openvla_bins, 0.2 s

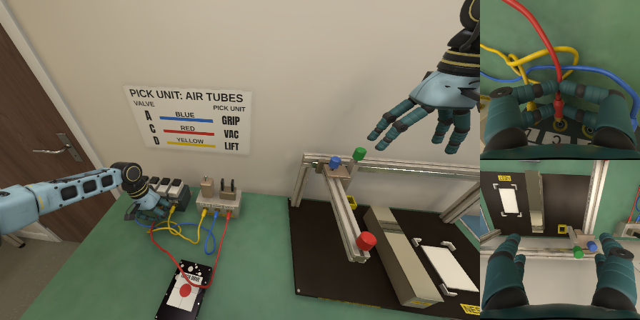R 355 -39 383, 0 78 63, -100 -6 7, 112, tips 19 -66 131, 19 66 131, -19 66 131, -19 -66 131. L -298 214 681, 20 79 57, -97 7 24, 0, tips 19 6 108, 19 -8 108, -19 -13 107, -19 10 107. Base. Camera 619, 0 -78 -63

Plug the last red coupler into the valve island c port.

128 128 128 128 128 128 255 128 128 128 128 128 128 128 128 128 128 128 128 128 126 131 128 128 128 0 128 128 128 128 128 128 128 128 128 128 128 128 128 128 128
